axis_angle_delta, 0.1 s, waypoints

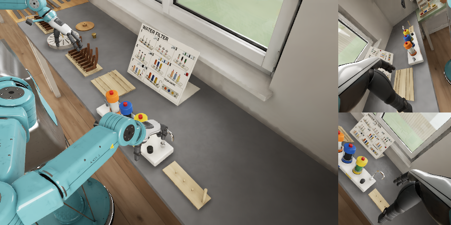R 316 -427 304, 1 0 -100, 99 17 1, 93, tips 15 -7 124, 24 101 126, 7 101 126. L 376 322 277, -1 0 -100, -58 82 1, 96, tips 16 12 123, 24 -104 125, 6 -106 125. Base. Camera 70 -820 948, 44 53 -73, 77 -64 0

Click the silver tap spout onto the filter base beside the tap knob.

done
